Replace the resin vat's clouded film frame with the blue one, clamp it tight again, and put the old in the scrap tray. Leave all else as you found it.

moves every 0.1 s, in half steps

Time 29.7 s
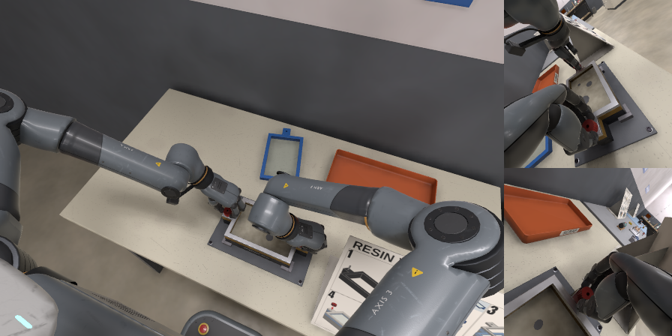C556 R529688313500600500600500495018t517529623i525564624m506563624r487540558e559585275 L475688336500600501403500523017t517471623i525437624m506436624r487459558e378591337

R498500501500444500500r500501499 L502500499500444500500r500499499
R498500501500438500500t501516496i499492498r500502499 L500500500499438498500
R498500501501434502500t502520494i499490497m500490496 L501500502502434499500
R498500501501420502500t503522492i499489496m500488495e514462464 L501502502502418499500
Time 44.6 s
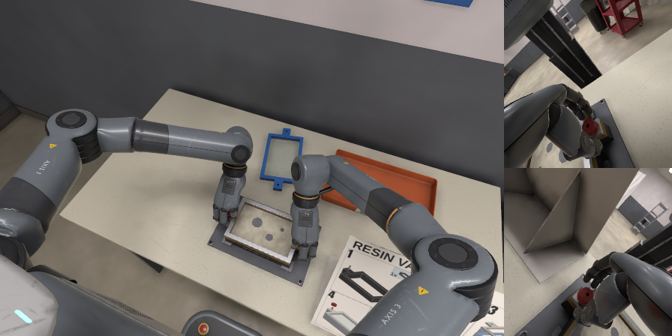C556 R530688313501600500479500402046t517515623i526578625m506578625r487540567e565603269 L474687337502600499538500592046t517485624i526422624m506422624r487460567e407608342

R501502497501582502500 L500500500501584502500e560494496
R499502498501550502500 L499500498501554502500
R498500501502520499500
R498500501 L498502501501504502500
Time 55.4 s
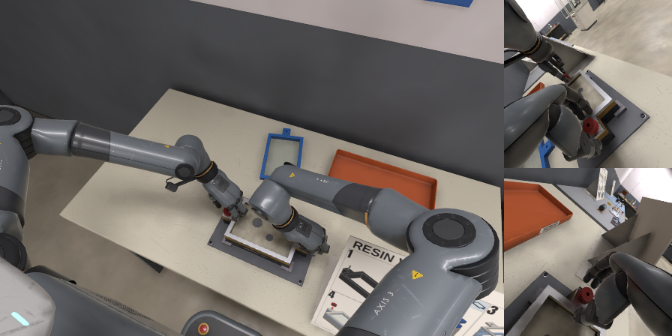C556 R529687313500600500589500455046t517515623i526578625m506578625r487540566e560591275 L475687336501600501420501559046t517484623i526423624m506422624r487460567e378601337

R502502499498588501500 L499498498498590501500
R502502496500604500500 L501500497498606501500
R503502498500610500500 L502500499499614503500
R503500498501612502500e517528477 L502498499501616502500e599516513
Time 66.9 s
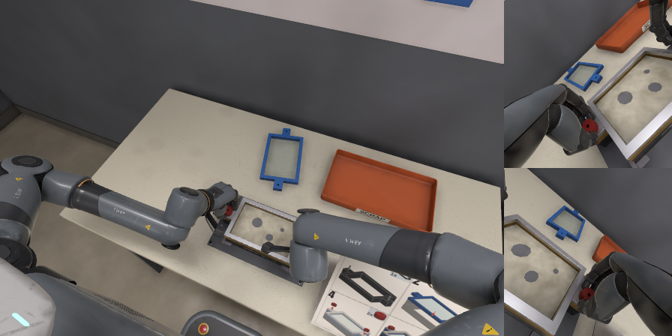C556 R528688313500600500539500592018t517529623i525562624m506564625r486543556e569575255 L476687336500600501445501417017t515471623i525437624m506437624r486457557e372627328

Rt500514497i500495499m500491496
Rt500509498i500497499m500494497 Lt503485496i499507498m500506498
R500498500500502500500t500502500i500499500m500498500e495494507 L500500500500502500500t501496499i500502499m500501499
R500498500500504500500t500500499i500500499m500500501e495494507 L500498500500506500500t500501500i500499500m500499500
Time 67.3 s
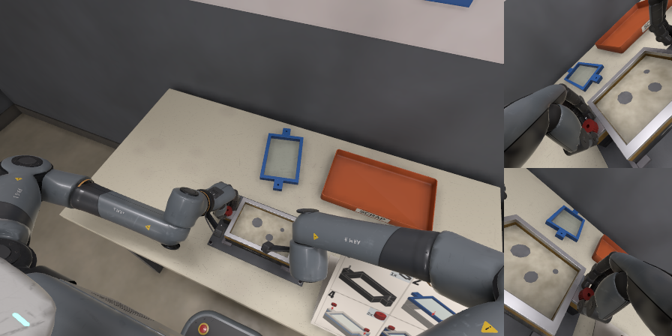C556 R528688313500600500540500592020t517527623i525563624m506565625r486543556e569574255 L476687336500600502444501417019t515472623i525436624m506436624r486457557e372627328

R500498500500508500500t500499500i500501500m500501500 L502500499498508501500t500501500i500499500m500499500
R500500500500524500500t500499500i500502500m500502500 L502500499499524503500t500501500i500498500m500498500
R503500501500564500500t500498500i500503500m500502499 L500500500501564502500t500502500i500497500m500497500
R503500501498596501500t500494500i501507500m500508499r500499502 L499500498500596500500t501506500i501493500m500492500r500501502e468422509
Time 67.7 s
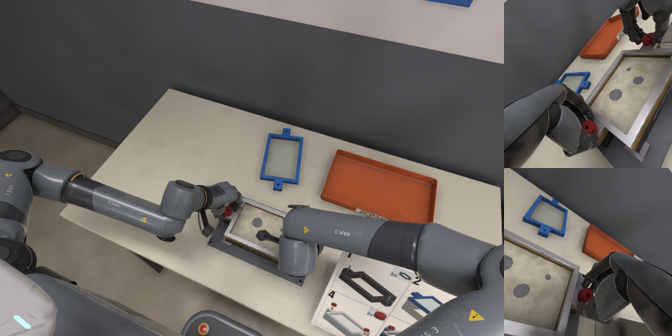C556 R529688313500600500568500573025t516525623i525566624m506567625r486543556e568577259 L476687336499600502419500441025t515475623i525434624m506433624r486458557e369622328

R501500502500602500500t501488500i501512501m500512500r500499505 L496500500497602499500t501513500i501488500m500487500r500501505
R499502503499594498500t501491500m500510500r500499505 L497498502497596499500t501509500m500490500r500502506
R500502500499582498500t500495500i501507500r500499505e476534546 L498498501499582498500r500501506
R503500498500566500500r500499505 L501498502499564498500r500501505
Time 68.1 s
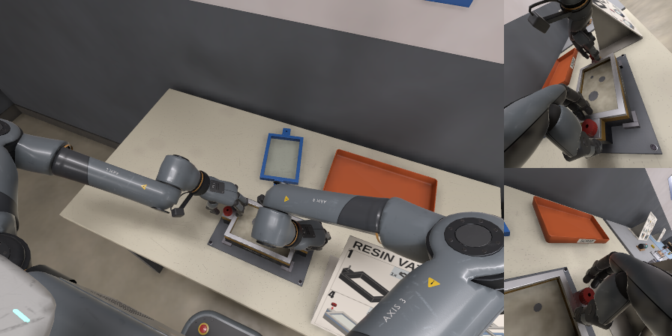C556 R529688314500600500599500515046t517515623i526577625m506578625r487541562e563585271 L475687336501600501400501503046t516485623i526423625m506422624r487460564e369604333

R503498498500558500500r500499504 L499498503500558500500
R502500499498554501500r500499503 L499498503500554500500
R500500500498558501500 L499498503499558503500e533490514
R500500500500566500500 L499500498499568503500e518542508
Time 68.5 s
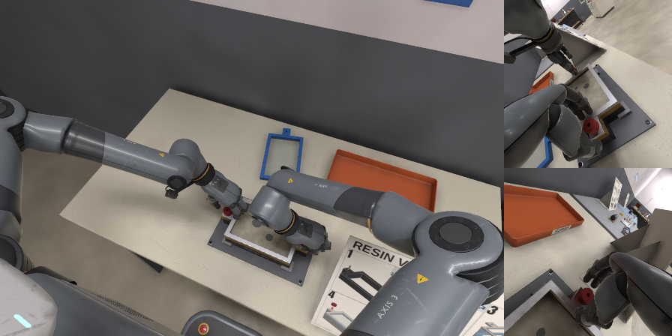C556 R530687313500600500596500471047t517515623i526578624m506578625r487540566e561590274 L475687336501600502411500545046t516485623i526422625m506422624r487460566e378595337

R500500500500572500500 L498500497498574501500
R502500499500580500500 L497500499498582501500
R501502497500596500500 L500500500498600501500
R503502498500608500500 L502498499498612501500
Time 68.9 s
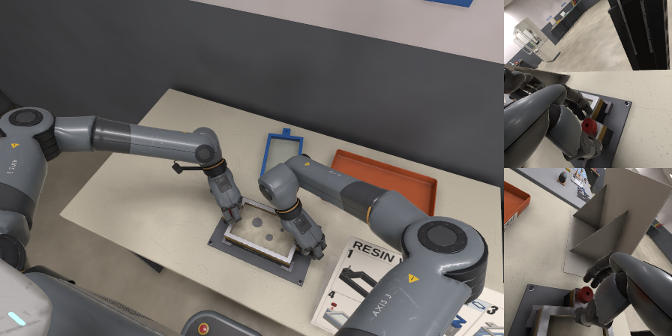C556 R530688313500600500557500418047t517515623i526578624m506578625r487540566e560597275 L474687337502600500458501591046t516485623i526422624m506422624r487460566e386605340

R503502498500614500500 L502498499499616503500e597520514
R502500496501614502500e521526472 L502498499499616503500
R500500496501616502500 L500498500499618503500e598500502
R501498497501606502500 L500498500502608503500e586490497
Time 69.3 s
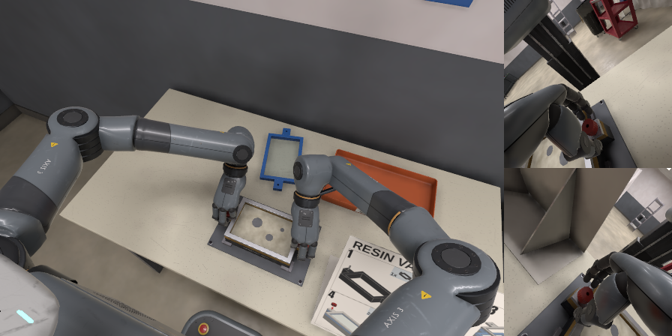C556 R530688312500600500475500403047t517515623i526578624m506578625r487540566e564603269 L474687337502600498542501591046t516485623i526422624m506422624r487460566e406607342

R501500497500588500500 L500500500502590503500
R499500498500560500500 L500500500501562502500
R499500498501528502500 L498500501501530502500
hold
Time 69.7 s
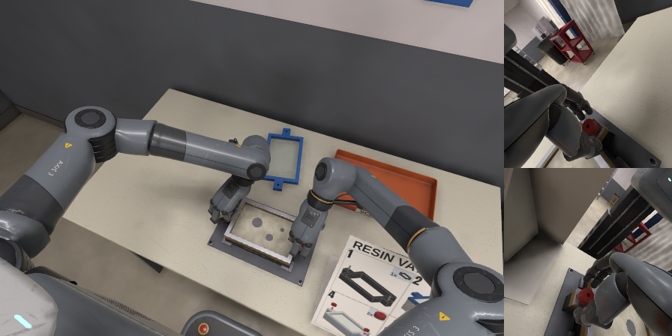C556 R530687312500600500441500419047t517515623i526578624m506578625r487540566e569605262 L475687337500600498572501569046t516485623i526422624m506422624r487460566e415606341

R498500501
hold
Rt500505500i500496500m500494499 Lt500494500i500505500m500505500
R502500499500498500500t500511500i499490500m500489499 L501498497500498500500t500489500i499510500m500510500
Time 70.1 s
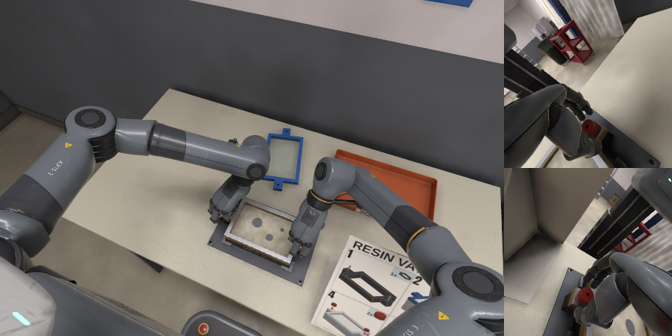C556 R530688312500600500441500419042t517517623i526576624m506575624r487540566e569605262 L474687338500600499572501569041t516482623i526425625m506425624r487460566e415607341

R500500500500494500500t500512500i499489500m500488500 L500500500500496500500t500488500i499512500m500512500
R498500501500492500500t500511500i499489500m500489500 L498500501500492500500t500489500i499512500m500512500e498496501
R500500500500470500500t500508500i500496500m500496500 L497500499500470500500t500492500i500505500m500505500e490494503
R500500500502428499500t500497500i500496500m500496500 L499500498500428500500t500502500i500500499m500501500
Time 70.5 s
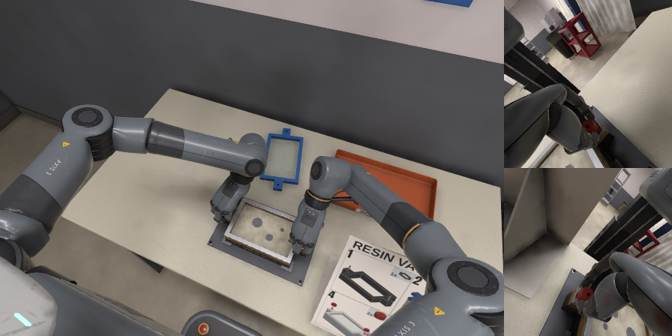C556 R531688312499600500458500409021t516527624i525565625m506565625r487540566e568605264 L474687337500600499558501581021t516473624i525436625m506435625r487460566e414606342

R498500501502396499500t500502499i500499500m500498499 L499500498500396500500t502494498i500502499m500503498r500500499
R498500501499386498500t502511497i500495499m500494498r500500498 L496500498499386498500t503485495i499508497m500507496r500500497e417496503
R499498503499384498500t502521493i499492497m500491496r500500497 L497498499499384498500t503478493i499511497m500510496
R499498503499384498500t502523493i499490497m500490496 L499498498500384500500r500500497
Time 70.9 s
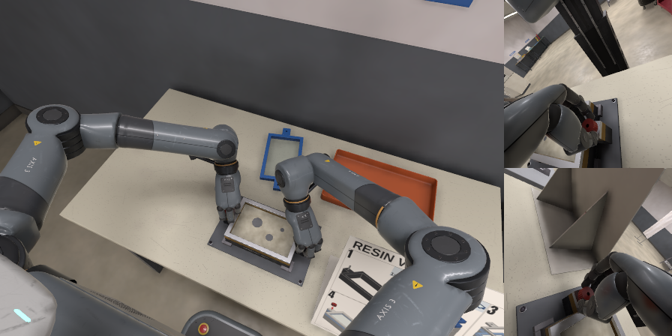C556 R530688313499600500540500408018t517529623i525564624m506564624r487540564e562601273 L474687337500600500478501597018t517471623i525436624m506436624r487460564e398605342

R498498501501386497500i499489497m500489496r500500497 L500498496500386500500i499511497m500510496r500500497e403472486
R498498501502392499500m500488495r500500497e492456509 L501498497501390497500r500500497
R500498500500402500500 L499500498501400497500r500500497
R500498500500422500500i499489496r500500497 L500500500499420498500r500500497e461458488
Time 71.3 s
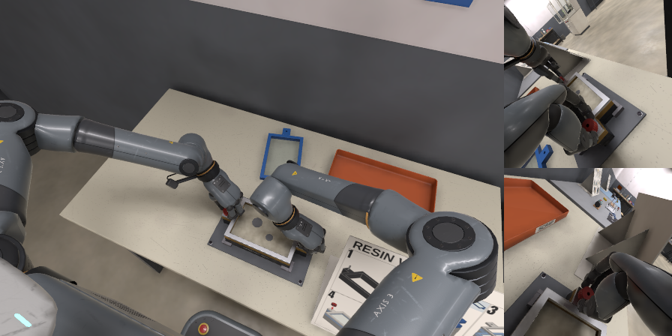C556 R529687313500600500593500463018t516529623i525563625m506563624r487540561e560593275 L475687336500600500415500553018t517471623i525436624m506436624r487460560e380599338

R500500500500440500500 L500500500499438498500
R501502502500446500500 L501500502502446499500
R498502501500446500500r500501498 L502502499502448499500r500499499e465510487
R498498501502444499500 L502500496499444498500
